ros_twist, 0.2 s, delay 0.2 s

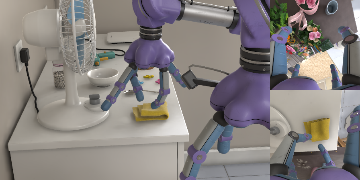R 745 -335 883, 7 -4 -100, -42 90 -6, 39, tips 0 -30 179, 143 0 160, 0 30 179, -145 0 158. L 736 258 990, 0 0 -100, 0 -100 0, 195, tips 0 110 179, 110 0 179, 0 -110 179, -110 0 179. Camera 1038 788 1376, -21 -91 -37, -97 24 -4

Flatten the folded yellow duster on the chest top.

right_twist: {linear: {x: 0.005, y: 0.008, z: 0.001}, angular: {x: -0.01, y: -0.06, z: -0.68}}
right_gripper: {position: 0.040}
right_thumb: {thumb_x: 0.000, thumb_y: 0.000, thumb_z: 0.000}
right_index: {index_x: 0.000, index_y: 0.000, index_z: 0.000}
right_middle: {middle_x: 0.000, middle_y: 0.000, middle_z: 0.000}
right_ring: {ring_x: -0.002, ring_y: 0.000, ring_z: -0.005}
left_twist: {linear: {x: 0.000, y: 0.000, z: 0.000}, angular: {x: 0.00, y: 0.00, z: 0.00}}
left_gripper: {position: 0.195}
left_thumb: {thumb_x: 0.000, thumb_y: 0.000, thumb_z: 0.000}
left_index: {index_x: 0.000, index_y: 0.000, index_z: 0.000}
left_middle: {middle_x: 0.000, middle_y: 0.000, middle_z: 0.000}
left_ring: {ring_x: 0.000, ring_y: 0.000, ring_z: 0.000}
